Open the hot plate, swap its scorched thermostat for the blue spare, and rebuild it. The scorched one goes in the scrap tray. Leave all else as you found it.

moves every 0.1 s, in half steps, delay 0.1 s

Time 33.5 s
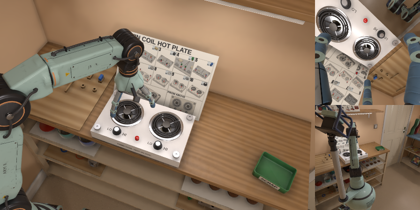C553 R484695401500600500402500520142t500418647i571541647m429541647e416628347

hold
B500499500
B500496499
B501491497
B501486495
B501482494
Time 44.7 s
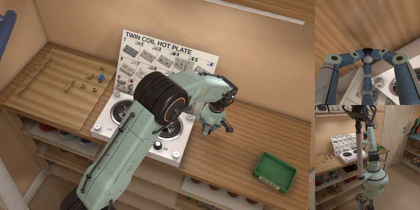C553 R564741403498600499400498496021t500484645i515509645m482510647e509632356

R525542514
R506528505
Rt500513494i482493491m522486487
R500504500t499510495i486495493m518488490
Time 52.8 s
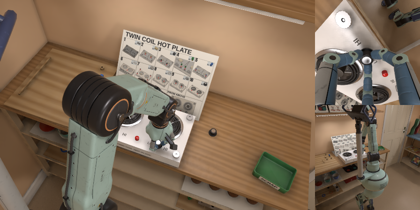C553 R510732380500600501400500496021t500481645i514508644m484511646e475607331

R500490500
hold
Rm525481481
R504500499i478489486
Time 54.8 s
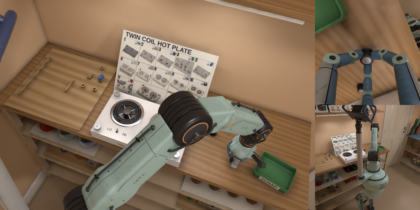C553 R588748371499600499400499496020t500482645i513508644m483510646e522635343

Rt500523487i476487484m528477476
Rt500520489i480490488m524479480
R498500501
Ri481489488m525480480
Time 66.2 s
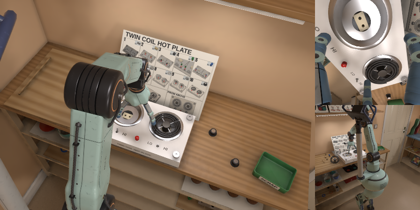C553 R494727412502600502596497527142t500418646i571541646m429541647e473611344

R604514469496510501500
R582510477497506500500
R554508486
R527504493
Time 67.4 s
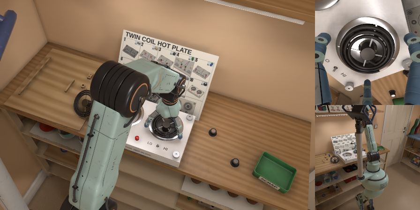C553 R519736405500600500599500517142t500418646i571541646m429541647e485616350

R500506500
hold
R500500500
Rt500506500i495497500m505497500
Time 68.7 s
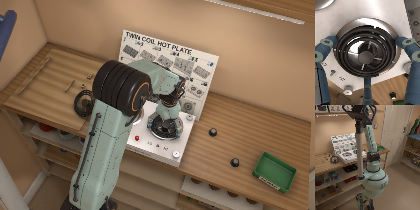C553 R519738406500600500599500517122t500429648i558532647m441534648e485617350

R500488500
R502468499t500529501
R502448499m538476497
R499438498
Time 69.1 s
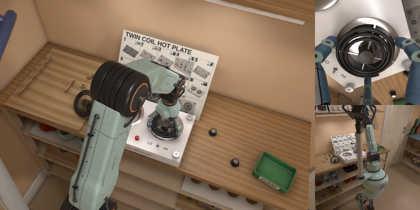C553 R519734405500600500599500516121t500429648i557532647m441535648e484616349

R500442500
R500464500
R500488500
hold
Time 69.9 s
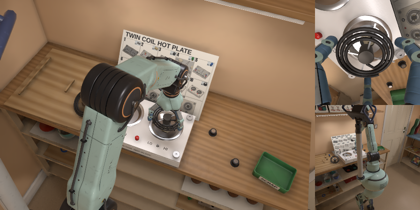C553 R521723405500600501599500517121t500429648i557532647m441535648e482612343

R603496468518484502500
R614500474520482500500
R615504486523480501500
R616510510524480500500
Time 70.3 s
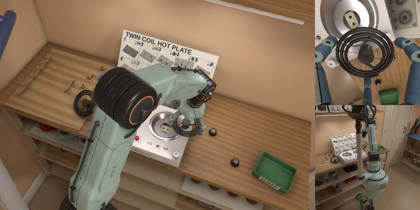C553 R541723399497599514596499528121t500429648i557532647m441535648e489614341

R617518532526480496500m538475497
R612522545526480496500
R611524548526478496500
R608524550528480494500
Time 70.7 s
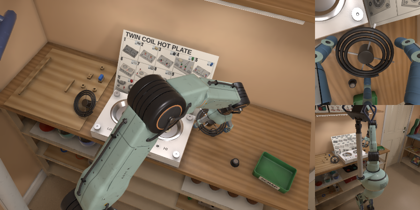C553 R567726405494595532591492541121t500429648i556532647m440534648e507624345

R603524554527482493500
R572524566524484492500i464479496
R535528579521486495500
R495532585516490495500
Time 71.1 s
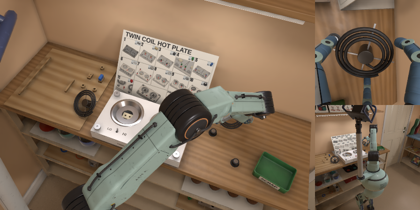C553 R588732418491587548584480551121t500429648i556532647m440534648e524641350

R469536584512494496500
R470538561508496497500
R482540533
R492532513503500500500
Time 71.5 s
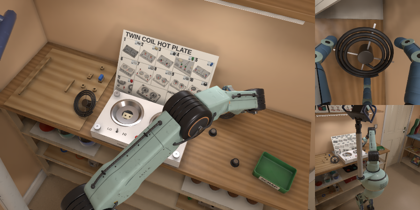C553 R585739434490583555580474554121t500428648i556532647m440533648e526650356

R496520505
hold
hold
hold
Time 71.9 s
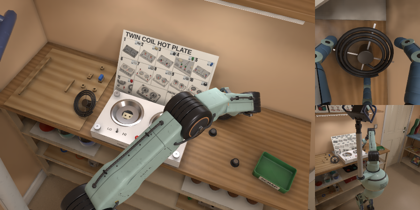C553 R584744436490582556580473554121t500428648i556532647m440533648e526652358

hold
Rt500515502i482489501m520488502
R499498498t500501500i500500501m500500501
Rt500498500i502501500m498501500
R500496497t500496500i503502500m497502500
R501492494t500491500i510506500m492505500
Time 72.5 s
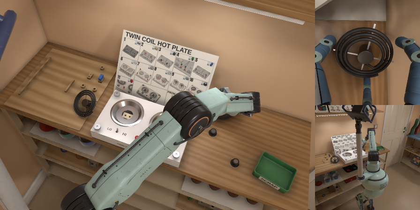C553 R584744436490582556580473554126t500426647i558533648m438535648e526652358

R500486490t500492499i510506499m491506499
R503476483t500496499m495504499
R504468478t500501499i503502499m500501499
R503470480t500502500
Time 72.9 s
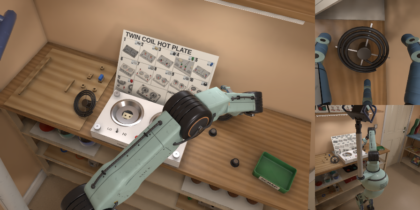C553 R585740433490582556580473554142t500418647i568539647m430540647e526649356

R502478486
R501490492
hold
hold
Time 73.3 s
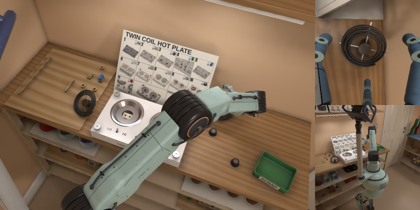C553 R585736430490582556580473554142t500420647i569539647m431540647e525646354

hold
R500494480499494496500t500512500i490495500m510494500
R499488454497486490500t500505501i495497502m505497502
R494480427495478484500t500513503i483490504m517490504
R483478411493470480500t500500499i498499499m503499499
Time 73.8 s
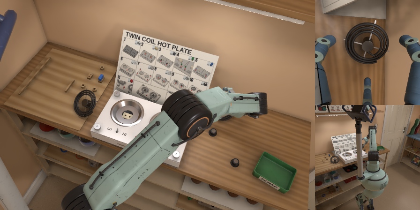C553 R585735425490583555576471558129t500428647i563536647m437536647e524643352

R450480430491464477500i501501498m500500498
R415486458490458475500t500497498i504502497m496502497
R388492482487454475500t500502500i501500499m499500499
R375496494487452475500t500509501i489493501m511493501
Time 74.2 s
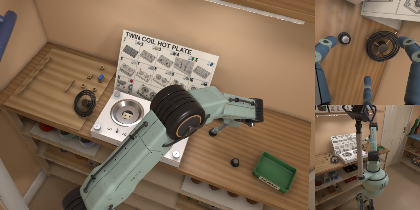C553 R575731411492587548553463576125t500429647i560535647m440535647e515630346

R371498499488452477500t500522501i473484500m528484500
R370496498488450477500t500500499i501501499m499501499
R371496499488450479500m491506499
R370496501486450481500
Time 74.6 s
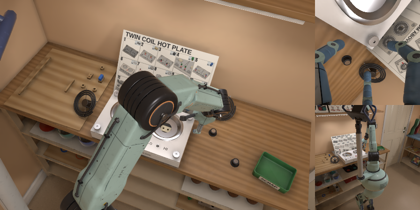C553 R547730409494592538514463592089t500443648i544525648m457525648e497618344

R370498501487448482500
R373496498488448484500
R373496498487450485500
R375498504486450488500
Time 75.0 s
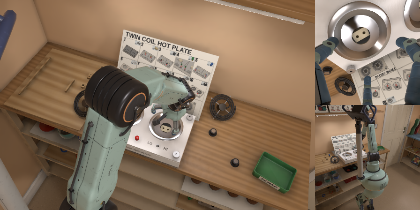C553 R519730408495596527472473592120t500432646i559534646m442534647e482611340

R375502519487448489500
R379506531486446491500
R382508546486446491500
R385510556485446493500
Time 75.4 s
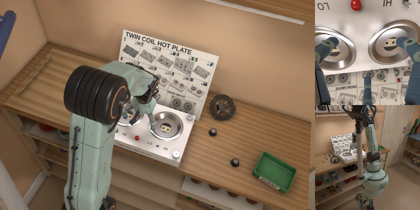C553 R492730411497599515436486576120t500432646i559534646m442534647e473610340

R389512558486448495500
R394514555488450497500
R416510544490460500500
R442506529493472500500
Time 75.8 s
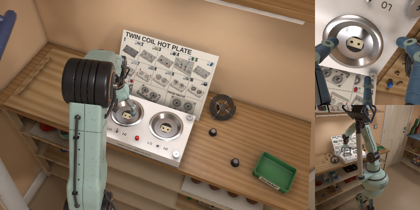C553 R467732423499600504411497546120t500432646i559534646m442534647e467615353

R472502513
R492502503501496502500
hold
hold
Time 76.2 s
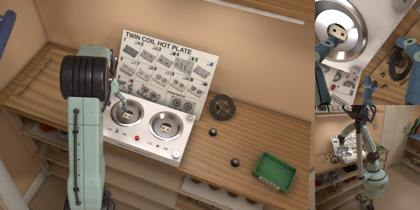C553 R460733427499600500406499534120t500432646i559534646m442534647e464617357

hold
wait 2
R501500502
hold
hold
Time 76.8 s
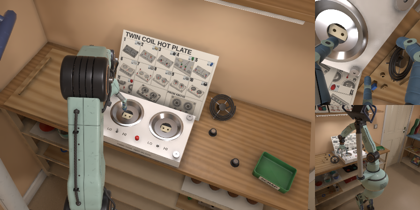C553 R460733427498600501406498534120t500432646i559534646m442534647e464617357

hold
R501516502
R502534503
R502546503
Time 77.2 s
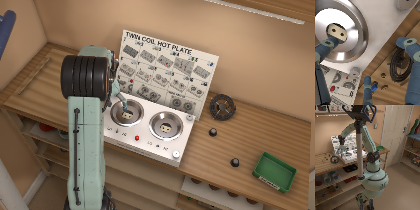C553 R460736427498600501406498534120t500432646i559534646m442534647e465618358

R502548503
R501536502500502500500
R501518502
R500506500500500500500
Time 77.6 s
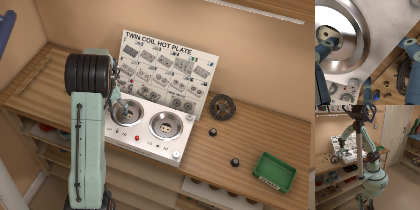C553 R460744428498600500406498535120t500432646i559534646m442534647e465622363

hold
hold
R492500503
R486500505
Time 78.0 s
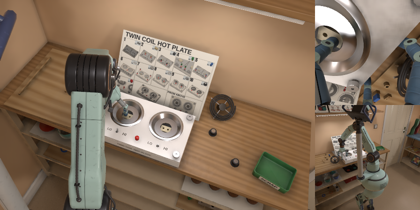C553 R460745428498600500406498535120t500432646i559534646m442534647e465622364

R488500504
R492500503
R492498503
R492496503
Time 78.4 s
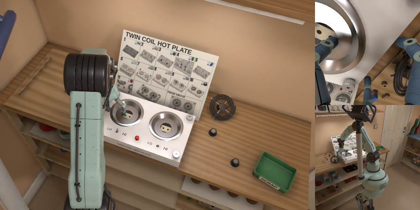C553 R458745428498600500406498535121t500431646i559534646m442534647e464623365

R492496503
R492496503t500502501
R492496503t500503501
R492496503
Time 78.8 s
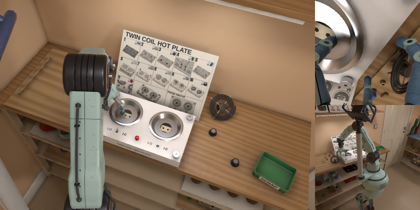C553 R456744429499600500406498535122t500429646i559534646m442534647e463623365

R491496504t500505501
R491496504
R492496503t500506501
R492496503t500507501
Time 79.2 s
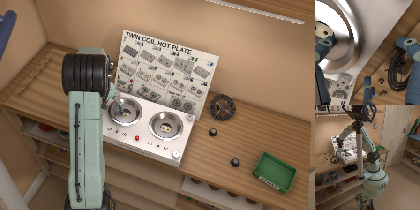C553 R455743430499600500406499535122t500429646i559534646m442534647e462622364

R494494502
R498492501500500500500t500508501
R504484499498500494500t500508501
R508476497496500491500
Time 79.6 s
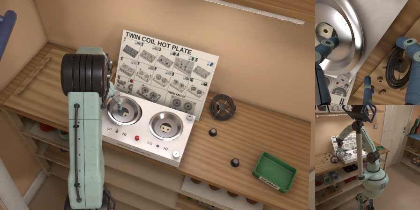C553 R454741430499600500406499534119t500434647i559534646m442534647e462622364

R505484496t500501500
R502494499t500496500
R501500502499500498500
R501500502t500496499
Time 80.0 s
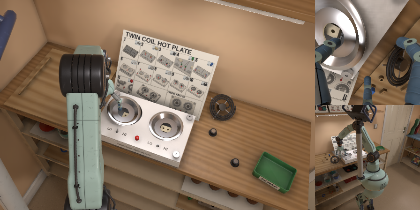C553 R456738429503600499406503534118t500435647i559534646m442534647e462621363

hold
Rt500506500i494497501m504497500
R502498496500500497500t500513500i489494501m509494500
R505496496500500493500i489494500m509494500
R508494497497500490500i490494500m510494500
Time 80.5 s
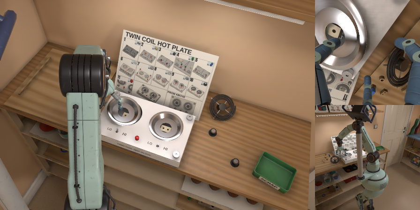C553 R456738429504600498406505534110t500438647i554531647m445532647e461621363

R508494497496500491500t500503500i490494500m510494500
R508494497496500491500t500503500i490494500m510494500
R508496497496500491500t500505500i490494500m510494500
R508498497496500491500t500508500i490494500m510494500
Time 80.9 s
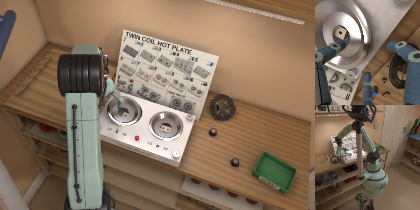C553 R458737428511599496407512534086t500446647i542524647m457525647e460621363

R508500497497500490500t500509500i490494500m511494500
R508502497497500490500t500512500i489494500m511494500
R508504497496500491500t500512500i489494500m511494500
R508504497496500491500t500512500i489494500m511494500
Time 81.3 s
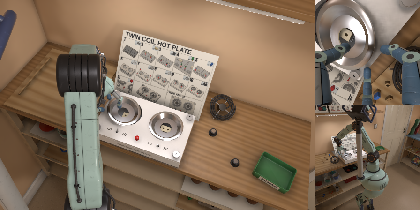C553 R460736428519598494408520534061t500456647i530517647m469518647e459622364

R508502497497502492500t500512500i495497500m505497500
R506502498498500494500t500512500i496497500m505497500
Rt500504499i494496498m506496498
Rt500512495i481489491m519489491
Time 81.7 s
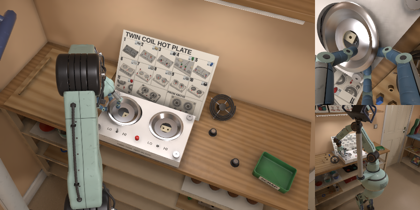C553 R461737427524597491409526534037t500472647i522512647m478513647e458623365

Rt500505498i494497497m506496497
Rt500515494i485491491m516491491
Rt500515494i486492491m514492491
Rt500521490i478487484m522487484
